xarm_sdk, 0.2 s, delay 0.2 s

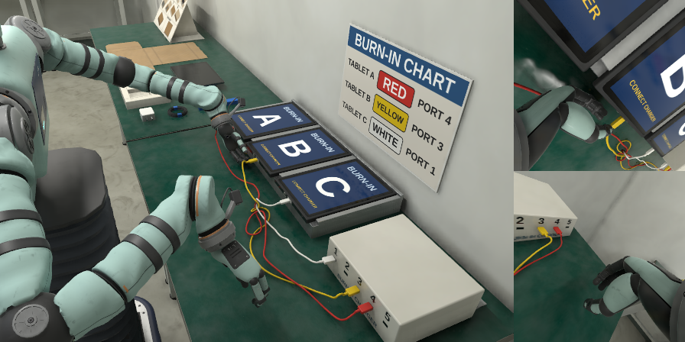R 403 -441 114, 15 5 -99, 33 -94 0, 26, tips 13 20 104, 18 59 105, 3 59 105. L 574 79 50, 20 -98 -9, 0 -9 100, 16, tips 12 -26 104, 18 -53 105, 7 -54 106. Base. Camera 235 -901 720, 29 76 -58, 93 -36 0
right.set_servo_cartesian([403.2, -440.5, 114.1, -180.0, -9.0, 19.4])
right.set_gripper_position(276)
right.move_thumb(12.6, 20.0, 104.3)
right.move_index(17.7, 58.6, 105.2)
right.move_middle(3.2, 58.9, 105.3)
left.set_servo_cartesian([573.7, 79.0, 50.5, 95.1, -1.3, 11.6])
left.set_gripper_position(166)
left.move_thumb(12.0, -25.6, 104.2)
left.move_index(18.4, -53.5, 105.2)
left.move_middle(7.5, -54.5, 106.1)
base.move(0.0, 0.0, 0.0)

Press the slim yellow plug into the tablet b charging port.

right.set_servo_cartesian([403.0, -440.8, 114.2, -180.0, -9.0, 19.4])
right.set_gripper_position(278)
right.move_thumb(12.4, 20.1, 104.3)
right.move_index(17.7, 58.8, 105.2)
right.move_middle(3.4, 59.5, 105.3)
left.set_servo_cartesian([559.1, 92.6, 74.2, 95.0, -1.1, 13.6])
left.set_gripper_position(210)
left.move_thumb(12.3, -23.2, 104.5)
left.move_index(17.5, -55.9, 105.1)
left.move_middle(3.9, -55.3, 105.2)
